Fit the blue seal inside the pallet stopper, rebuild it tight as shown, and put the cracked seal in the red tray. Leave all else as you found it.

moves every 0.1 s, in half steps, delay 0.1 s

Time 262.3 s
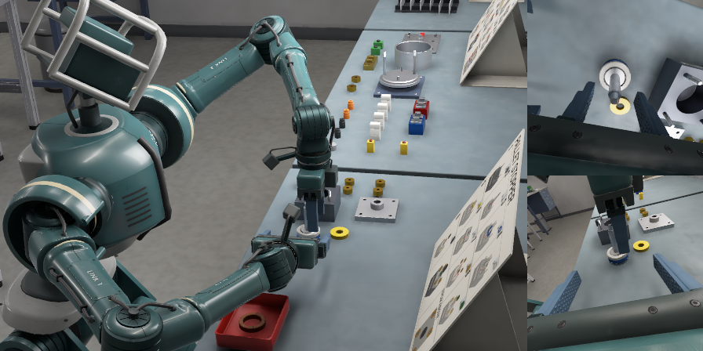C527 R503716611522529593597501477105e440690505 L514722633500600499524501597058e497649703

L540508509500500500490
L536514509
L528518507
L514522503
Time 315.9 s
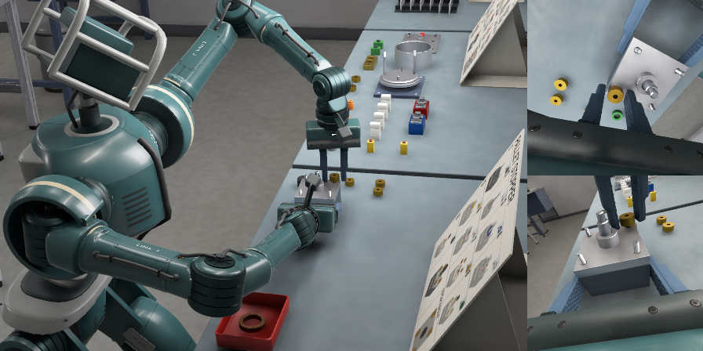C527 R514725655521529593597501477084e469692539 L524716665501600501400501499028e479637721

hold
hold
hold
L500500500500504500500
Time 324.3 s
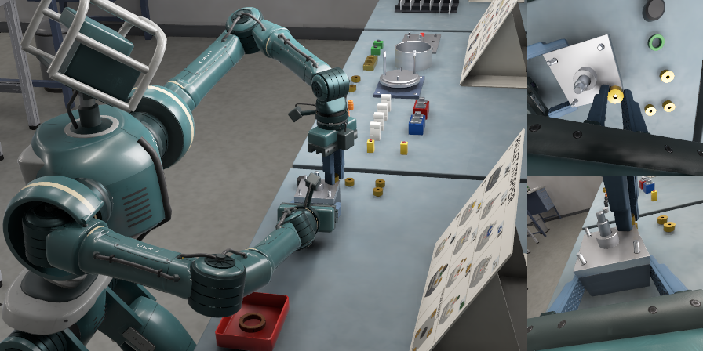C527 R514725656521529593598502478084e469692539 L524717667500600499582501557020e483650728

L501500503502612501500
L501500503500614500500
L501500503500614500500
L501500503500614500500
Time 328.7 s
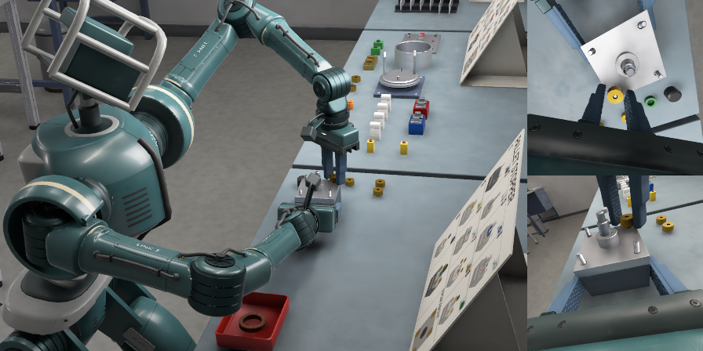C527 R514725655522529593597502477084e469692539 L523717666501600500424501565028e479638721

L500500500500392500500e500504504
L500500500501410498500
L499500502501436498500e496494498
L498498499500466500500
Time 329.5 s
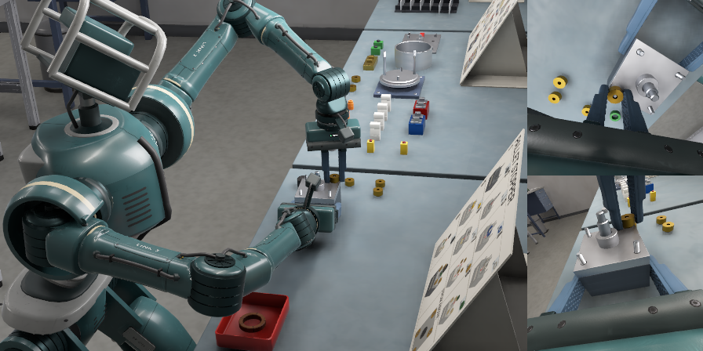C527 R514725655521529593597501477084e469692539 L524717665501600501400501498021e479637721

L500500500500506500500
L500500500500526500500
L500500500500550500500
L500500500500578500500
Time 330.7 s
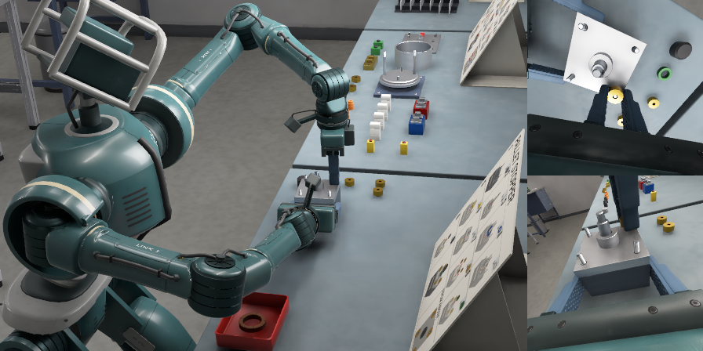C527 R514725656521529593597501477084e469692539 L524717667500600499530501595020e482648727

L500500500502612501500
L500500500502612501500
L500500500500614500500e505520507
L499500502500614500500
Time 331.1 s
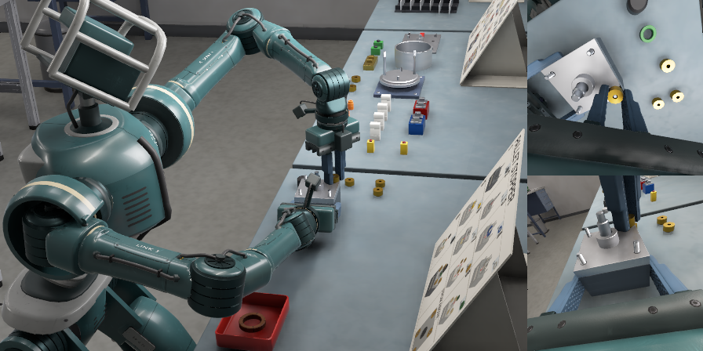C527 R514725656521529593597501477084e469692539 L525717667499600499592501539020e483652728

L499500502500616500500
L499500502500614500500
L499500502500610500500
L499500502500590500500
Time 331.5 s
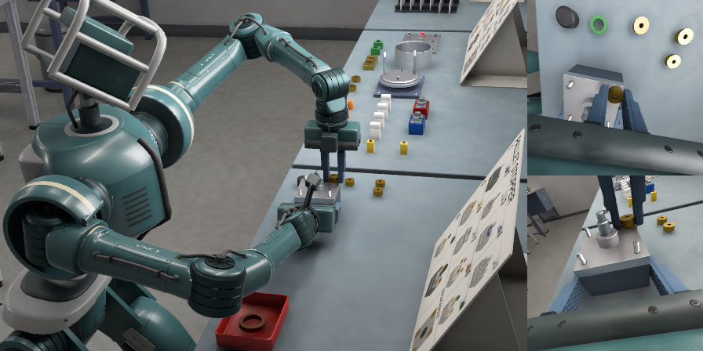C527 R514725656521529593597501477084e469692539 L525717666499600500589501455020e484654729

L502500501500564500500
L502500501501534498500e497492496
hold
hold
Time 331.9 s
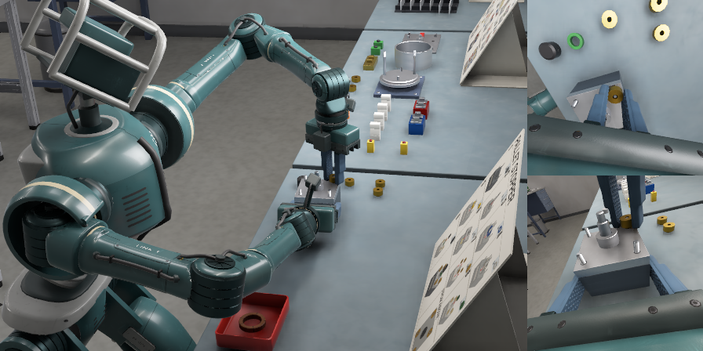C527 R514725656521529593597501477084e469693539 L525717666499600500572501430020e483653729

L502500501500500500500
hold
hold
L502498501501506498500
L502498501501514498500
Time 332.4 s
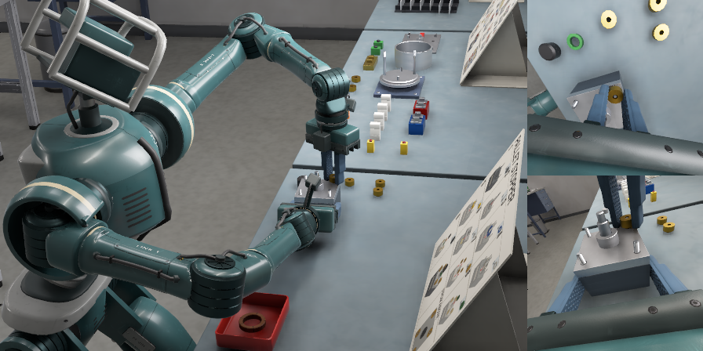C527 R514725656521529593597501477084e469693539 L525717666499600500571501430020e483653729

L502498501500524500500
L502498501500530500500
L502498501501526498500
L503498499501518498500
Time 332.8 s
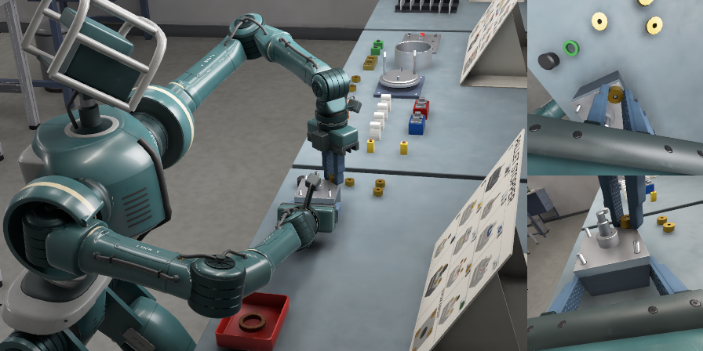C527 R514725656521529593597501477084e469693539 L525717666499600500557501418020e484654729

hold
L503498499500502500500
hold
L502498501
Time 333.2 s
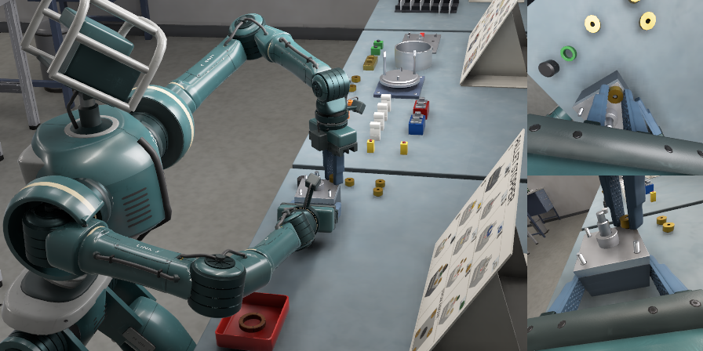C527 R514725656522529593597501477084e469692539 L525717666499600501551501414020e484654729

L502498501501502498500
L502498501501508498500
L502498501500514500500
L502498501500522500500
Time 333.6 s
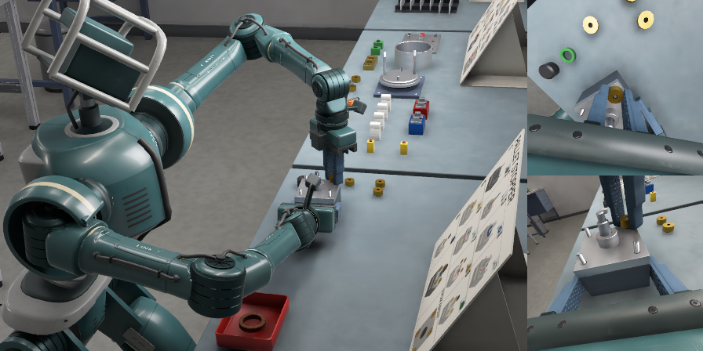C527 R514725656522529593597502477084e469693539 L525717666499600501546501411020e484654729

L502498501501530498500
L502498501501526498500
L502498501500518500500
L502498501500510500500
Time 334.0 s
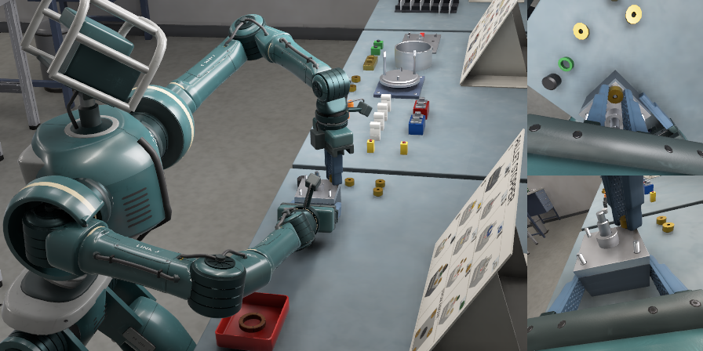C527 R514725656522529593597502477084e469692539 L525717665499600501529501404020e484654729

hold
L502498501501502498500
hold
hold
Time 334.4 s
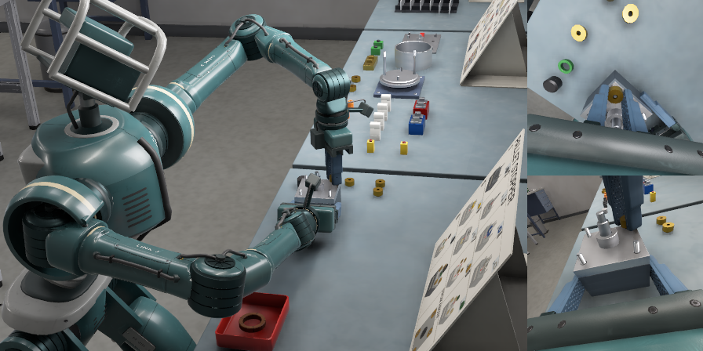C527 R514725656522529593597501477084e469692539 L525717665499600501528501404020e484654729

L500498500500508500500
L500498500500516500500
L500500500501524498500
L500500500501530498500
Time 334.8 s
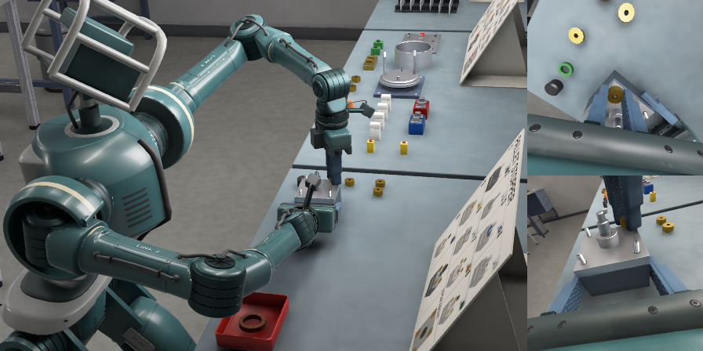C527 R514725656522529593597501477084e469692539 L525717665499600501517501401020e484654729

L500500500500528500500e498494499
L500500500500520500500
L500500500500512500500
hold
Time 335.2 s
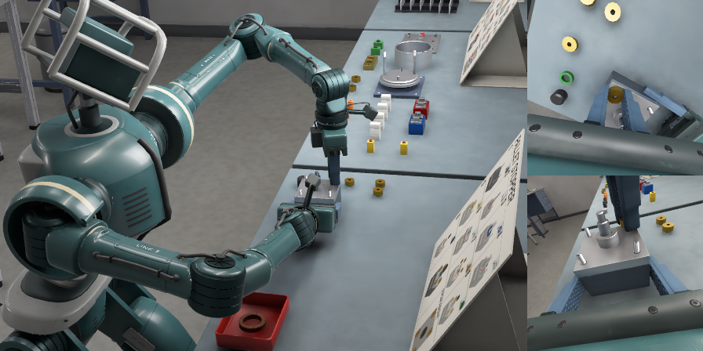C527 R514725656522529593597501477084e469692539 L525717665500600501503501400020e484654729

hold
L500500500500508500500
L500500500500516500500
L500500500500526500500
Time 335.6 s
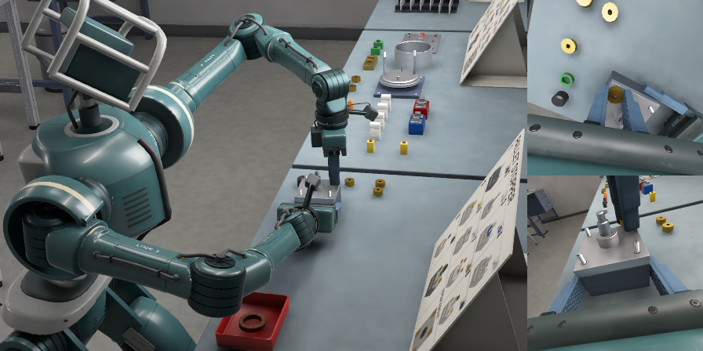C527 R514725656522529593597501477084e469692539 L525717665500600501497501400020e484654729

L500500500500532500500
L500500500500530500500
L500500500500522500500
L500500500500514500500
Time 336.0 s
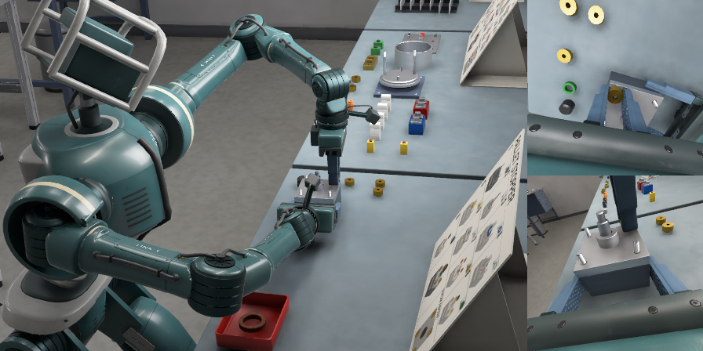C527 R514725656522529593597501476084e469692539 L525717665500600501479501402021e484654729

hold
hold
L499500502500510500500
L499500502500518500500
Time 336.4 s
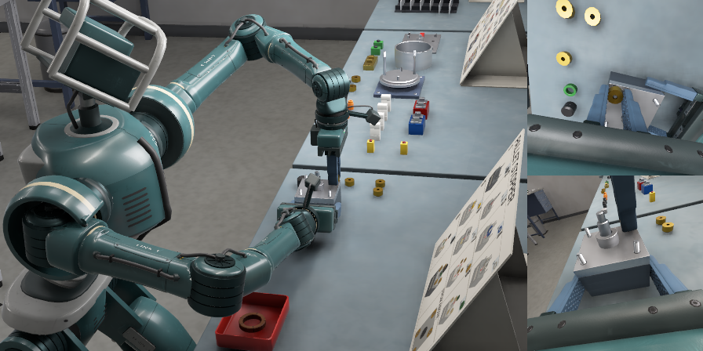C527 R514725656522529593597501476084e469692539 L525717665500600501474501403021e484654729

L499502502500526500500
L499502502500532500500
L499502502502528501500
L500500500502520501500
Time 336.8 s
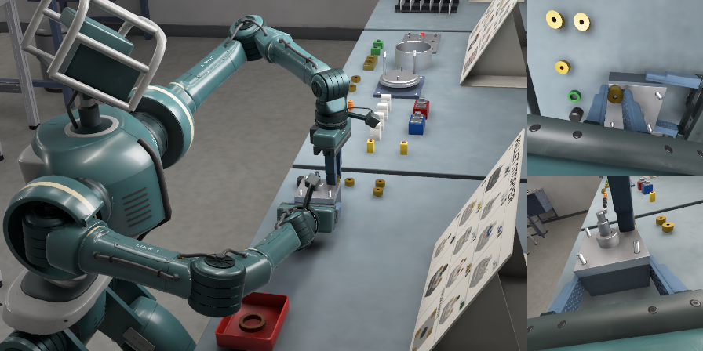C527 R514725656522529593597501477084e469692539 L525717665500600501456501410021e484655729

L500500500500512500500
hold
hold
L500500500500500500514
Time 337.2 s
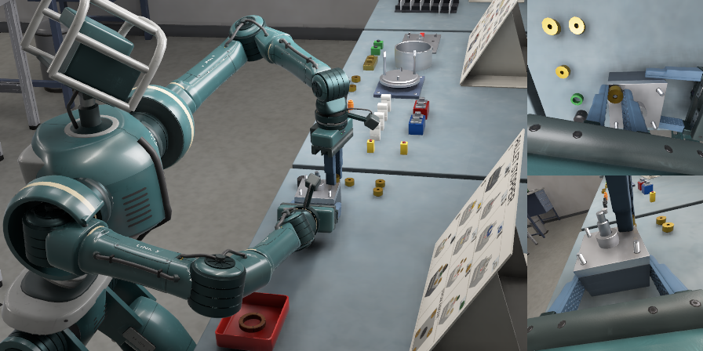C527 R514725656522529593597501477084e469692539 L525717665500600501452501413021e484655729

L500500500500500500510
hold
hold
hold
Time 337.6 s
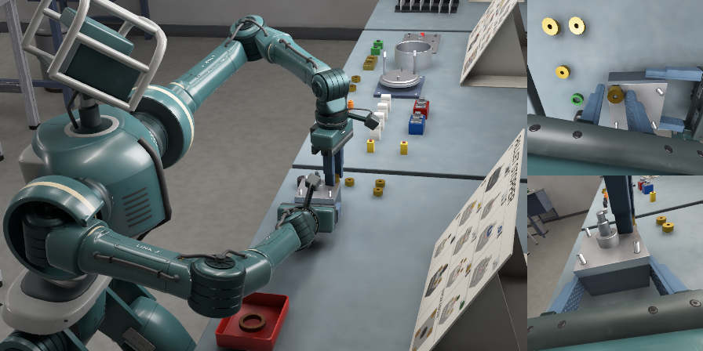C527 R514725656522529593597501477084e469692539 L525717665500600501452501413031e484655729

hold
L498494499500488500500
L498486499500472500500
L502476501500448500500
L509470505500424500500
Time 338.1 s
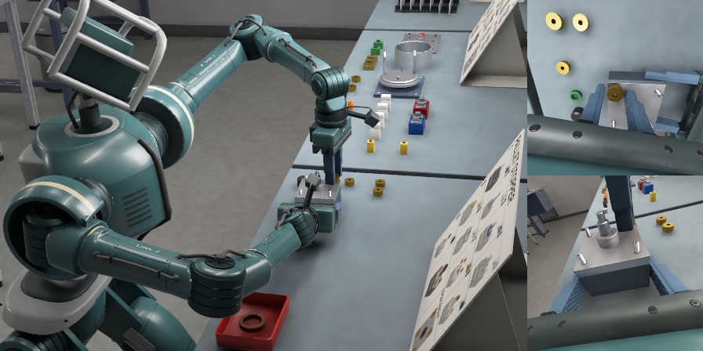C527 R514725656522529593597502477084e469692539 L524715665500600501466501406031e483653729

L516476508500408500500
L521486513500398500500
L526490515500394500500e500492496
L527492518500394500500
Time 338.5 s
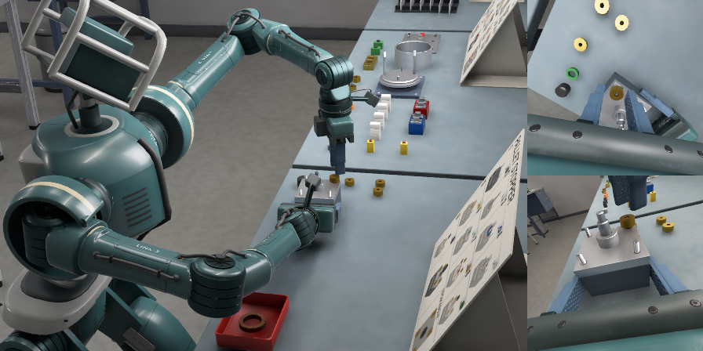C527 R514725656522529593597502477084e469692539 L529710668499600500536501407031e482650728

L525494517500396500500
L523492516500396500500
L525492517502394501500
L525496517502396501500
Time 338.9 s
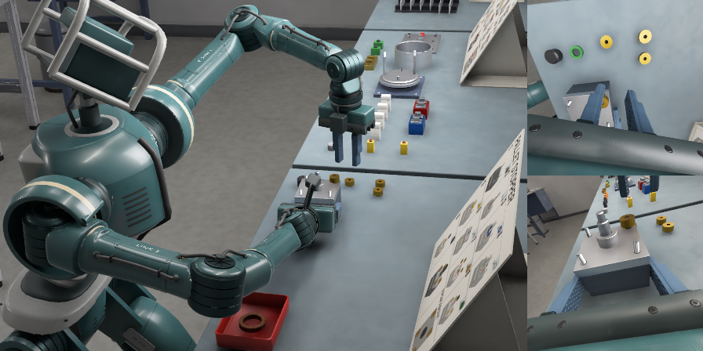C527 R514725656522529593597502477084e469692539 L534708672499600500592501461031e482647726

L528500516500394500500
L529504517500394500500
L529510517500394500500e505496489
L529512519501394498500
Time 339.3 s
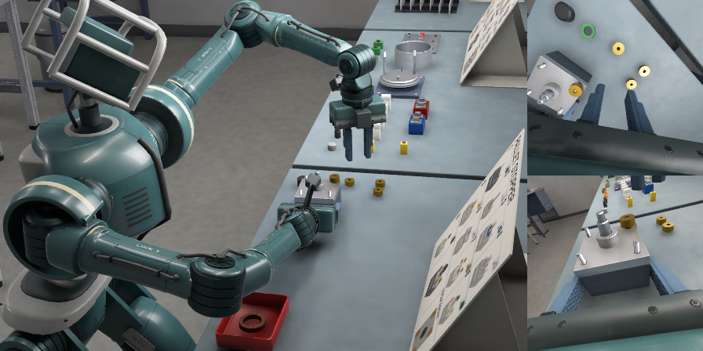C527 R514725656522529593597502477084e469692539 L540709677499600499591502541031e483645723

L530512520501394498500
L533510519500396500500
L532512521500396500500
L528514521500396500500
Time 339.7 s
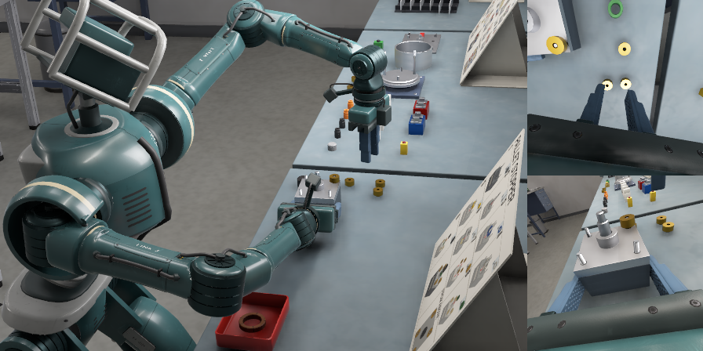C527 R514725655522529593597502477084e469692539 L546712681500600499534501594031e485643719

L518530513500406500500
L509550509500418500500
L504558504500432500500
L502556501501448498500
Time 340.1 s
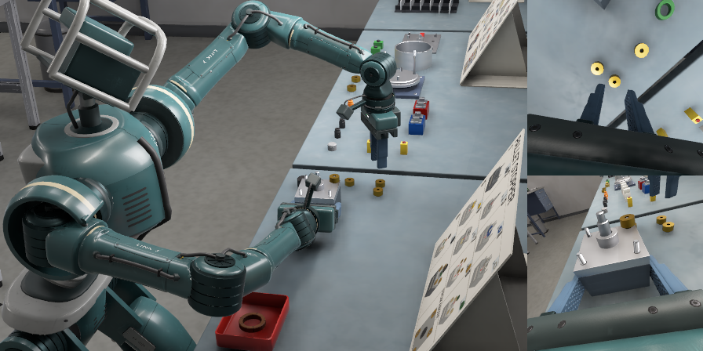C527 R514725655522529593597502477084e469692539 L549720683500600499467501594031e487644717

L501546498501470498500
L501532498500488500500
L498522499
L498514499
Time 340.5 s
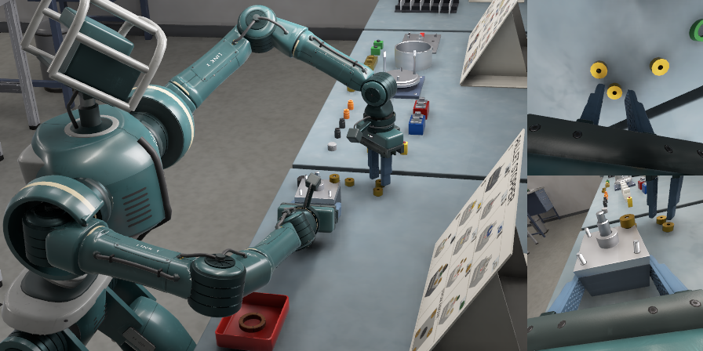C527 R514725655521529593597502477084e469692539 L550729683500600500448501586031e489646716

L500508500
hold
hold
hold
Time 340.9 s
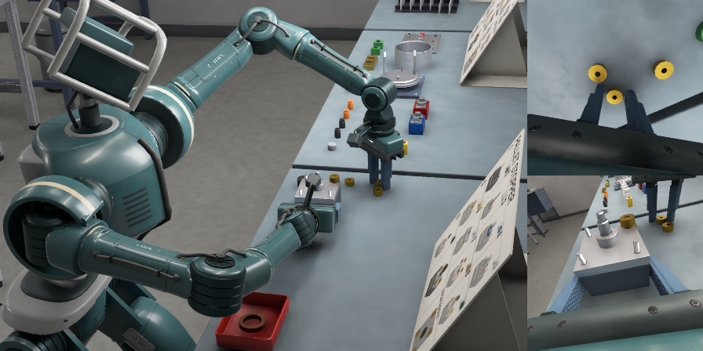C527 R514725655521529593597502477084e469692539 L550731683501600499449501586031e489647716

L500498500500500500469
hold
hold
hold
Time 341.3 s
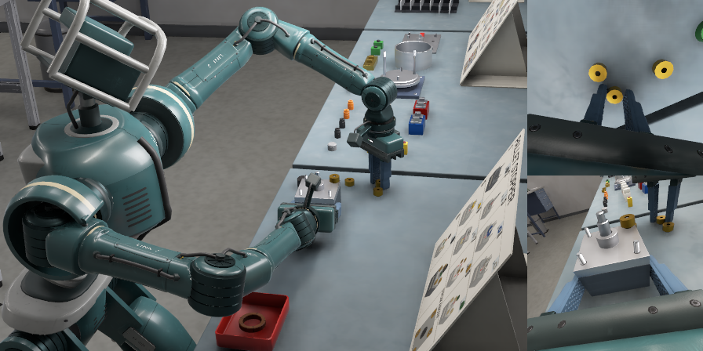C527 R514725655521529593597502477084e469692539 L550730683501600499449501586021e489647716

hold
hold
hold
hold
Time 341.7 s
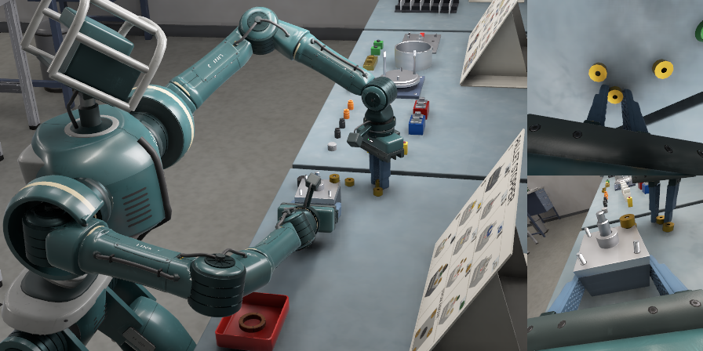C527 R514725655521529593597502477084e469692539 L550730683501600499449501586020e489647716

L498488499
L498474499
L501458498
L500446496e489496512
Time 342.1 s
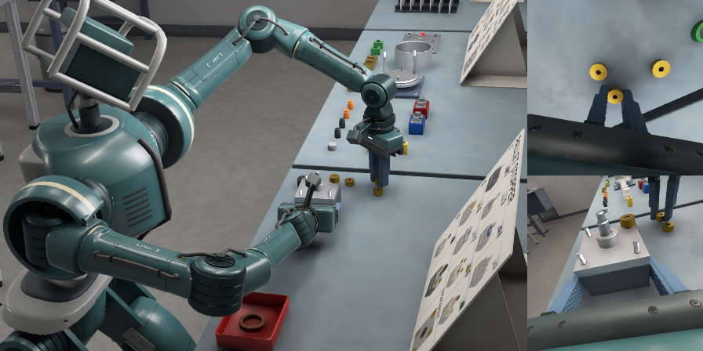C527 R514725655521529593597502477084e469692539 L549726683501600499449501586020e488645716

L489442490500496500500
L476444486500490500500
L460450473500486500500
L446456466500480500500e475484519
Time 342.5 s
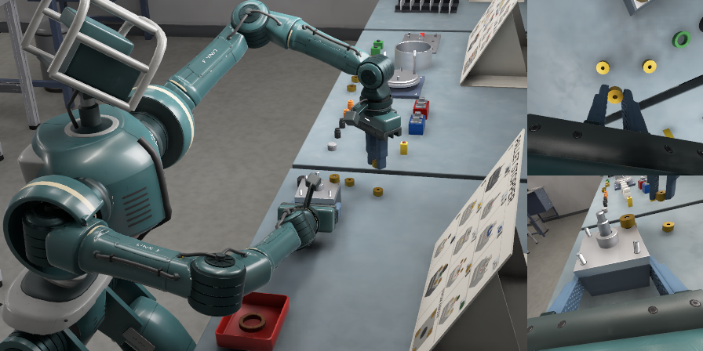C527 R514725655521529593597502477084e469692539 L546714680501600499444501583020e483640718

L438460462500478500500
L438462464499478502500
L437468461499480502500
L438476462500480500500e481488506
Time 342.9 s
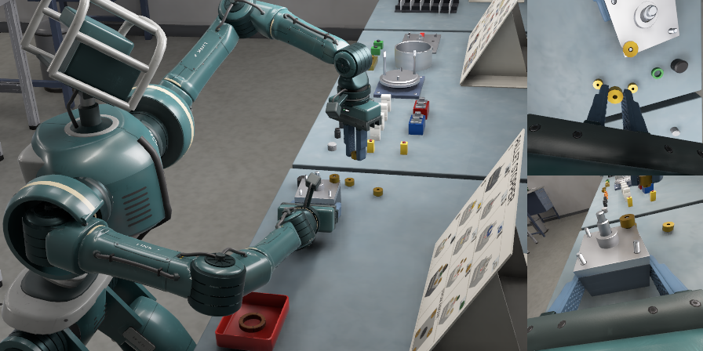C527 R514725655521529593597502477084e469692539 L532705672501600500432501573020e477636721

L439488460499480502500e488498510
L438496459499480502500
L438500459500482500500
L439500460500482500500e495492497
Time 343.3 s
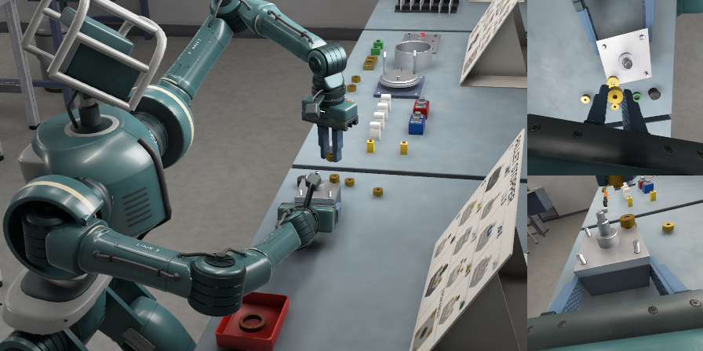C527 R514725655521529593597502477084e469692539 L518703663501600500421501562020e474633721

L444504465499482502500e503504504
L450510470499484502500
L464518477500488500500
L479524485500492500500e510508498
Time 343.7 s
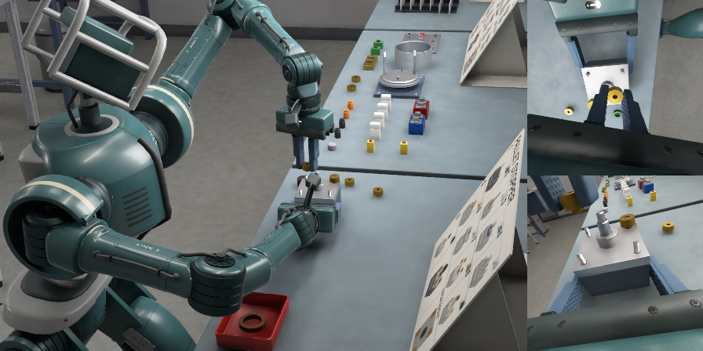C527 R514725655521529593597502477084e469692539 L507705655501600500414501551020e474632720

L490526493
L496524498499498502500e515520505
L500518500
L500514500
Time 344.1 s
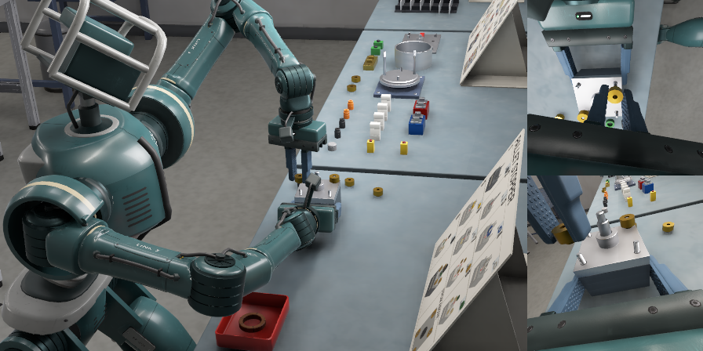C527 R514725655521529593597502477084e469692539 L505710654500600500413500548020e477636721

L500508500
hold
hold
hold
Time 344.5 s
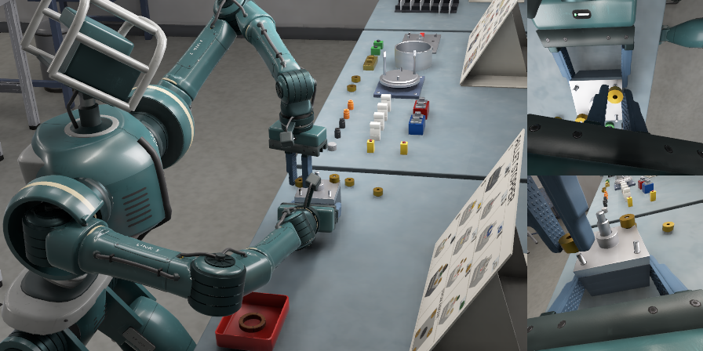C527 R514725655521529593597502477084e469692539 L505712654501600500413501548020e478636721

L500502500
L500504500
L498506499
L497506501
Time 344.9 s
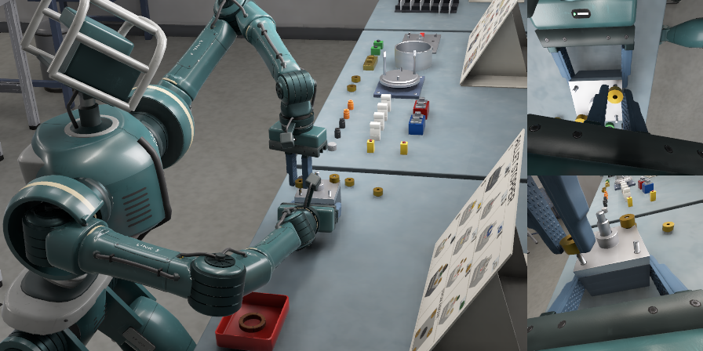C527 R514725655521529593597502477084e469692539 L505712654501600500413500549020e478636721

L499506502
L500508500
L500508500
L500508500
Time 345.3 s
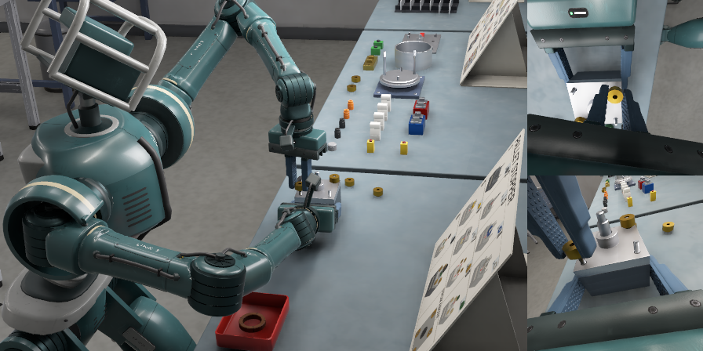C527 R514725655521530593597502477084e469692539 L505714654501600500413501549020e478637721

L500508500
L500508500
L500506500
L500504500
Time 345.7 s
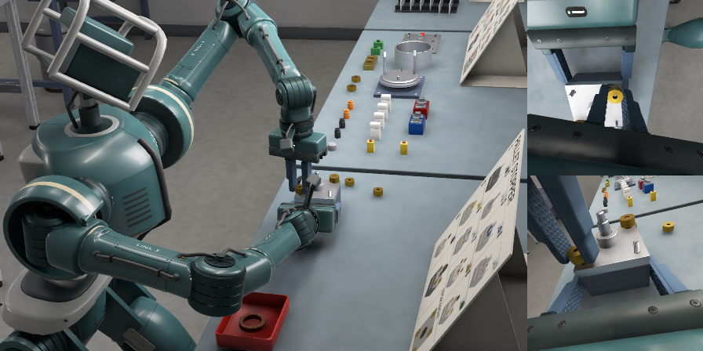C527 R514725655521529593597502477084e469692539 L505715654501600500413501549020e479637720

hold
hold
L499504502500524500500
L499504502500552500500
L500504500500580500500
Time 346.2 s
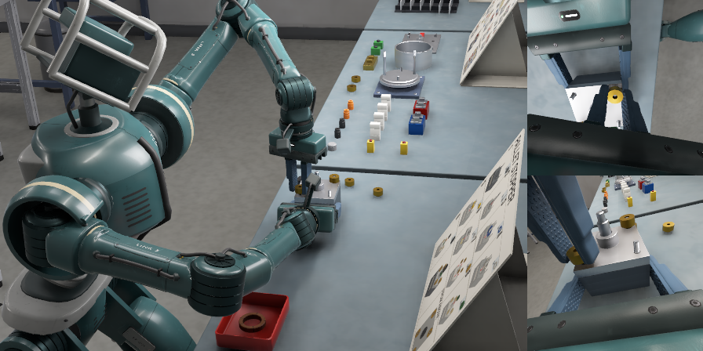C527 R514725655521529593597502477084e469692539 L505715654501600500423501564020e479638721

L500504500500604500500e513528513
L500504500500614500500
L500504500500616500500
L500506500500616500500
